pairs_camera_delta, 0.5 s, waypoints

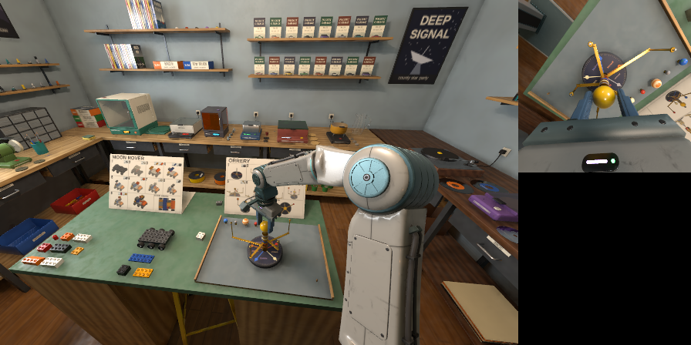R 22 201 707, 0 85 52, -69 -38 62, 46. Base. Camera 717, 0 -85 -53

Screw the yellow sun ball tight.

position x=+1 y=+0 z=+0 rotation rx=+0.0 ry=-43.8 rz=-27.3 | base forward=+0 left=+0 turn_left=+0.0
